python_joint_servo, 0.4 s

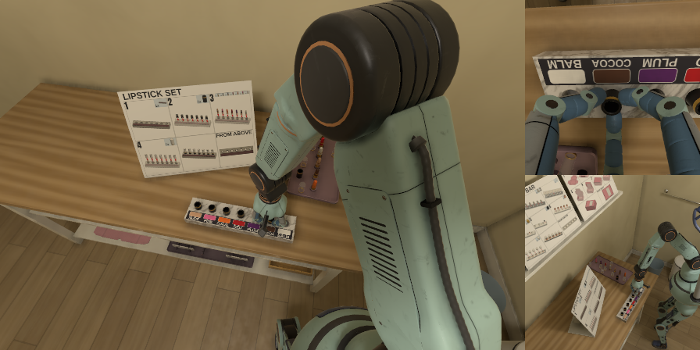R joints -25 35 124 -11 18 -8, 347 167 46, -1 -3 -100, 72 69 -3, 17, tips 0 -16 146, 13 8 146, -15 11 146. Torso joints 305. Base. Head -3 56. Camera 41 207 746, 56 -3 -83, -5 -100 0
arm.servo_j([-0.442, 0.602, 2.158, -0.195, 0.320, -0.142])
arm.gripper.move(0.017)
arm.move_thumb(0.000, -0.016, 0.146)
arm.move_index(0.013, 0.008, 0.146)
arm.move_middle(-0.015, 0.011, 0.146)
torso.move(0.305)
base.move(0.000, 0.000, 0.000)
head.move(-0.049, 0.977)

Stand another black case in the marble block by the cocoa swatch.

arm.servo_j([-0.442, 0.601, 2.159, -0.195, 0.321, -0.142])
arm.gripper.move(0.025)
arm.move_thumb(0.000, -0.021, 0.147)
arm.move_index(0.017, 0.011, 0.146)
arm.move_middle(-0.018, 0.012, 0.146)
